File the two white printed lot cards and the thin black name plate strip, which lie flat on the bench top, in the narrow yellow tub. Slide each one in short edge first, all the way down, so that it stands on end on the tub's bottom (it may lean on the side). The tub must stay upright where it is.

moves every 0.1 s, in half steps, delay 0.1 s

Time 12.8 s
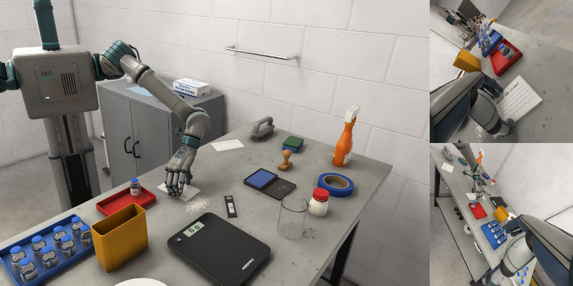C527 R347568423500600500596500473093t515490622i521603619m504605623r487605619l472601598e255552470 L475645458510599492560500580060t513490622i521413623m503418623r487420619l472416606e423553508

L480506564501512501500t502493500i500508501
L477508575500514503500t502493500i500506501m501504500
L475508580501516501500t502492499i500506500
L475508582501516501500t503491499m500506500
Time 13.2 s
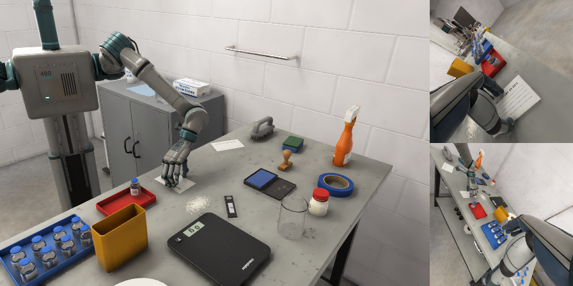C527 R346568423500600500596500473093t515490622i521603619m504605623r487605619l472601598e255552470 L470645471509599491567501574056t513488622i521418623m504416623r487421619l473420606e422547510

L476506584501516501500
L476506581501516501500t504489499i500508500m500507499
L480504573501514501500
L483506556501512501500t503486498i500509500m500508499
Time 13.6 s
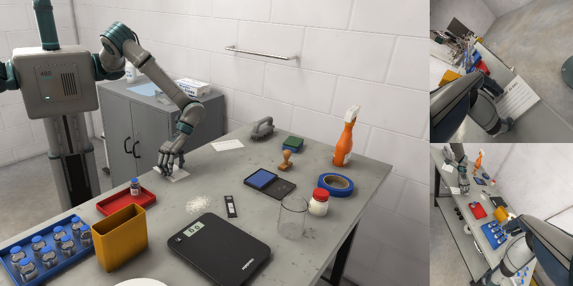C527 R346568423500600500596500473093t515490622i521603619m504605623r487605619l472601598e255552470 L465645487508599490575501566056t512488622i520418623m504416623r487421619l473420606e422540514

L487506536
L492506518t504484498i500510500m500508499
L497506508503502503500t504482497i500511500m500509499
hold
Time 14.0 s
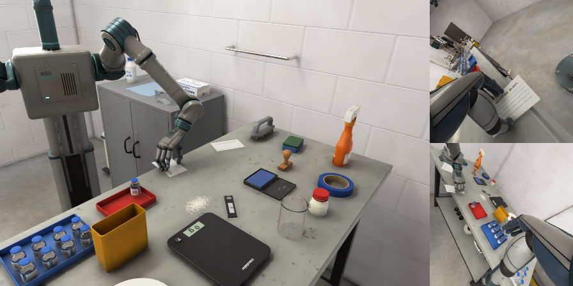C527 R346568423500600500596500473093t515490622i521603619m504605623r487605619l472601598e255552470 L462645494508599489578501563056t512488622i520418623m504416623r487421619l473420606e422537516

Lt504480496i500512499
Lt504480497l500502501
L500504503t504488499i500506500m500504499r500496501l500498500
L500502503500500500500t503497500i500500501m500501500r500493500l500494499
